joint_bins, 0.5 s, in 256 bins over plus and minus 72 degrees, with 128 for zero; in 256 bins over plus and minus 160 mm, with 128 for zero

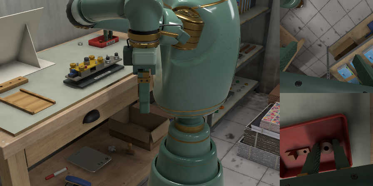R joints 86 84 -95 71 -111 88 -5, 391 -641 32, 1 1 -100, -58 -82 -1, 25. L joints 112 15 67 111 24 128 3, 184 577 276, 0 0 -100, 0 100 0, 110. Torso joints 331. Base. Camera 181 1317 638, 2 -90 -43, -100 -1 -1

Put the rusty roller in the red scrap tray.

128 128 128 128 128 127 128 92 128 128 128 128 128 128 128 255 128 128 128 128
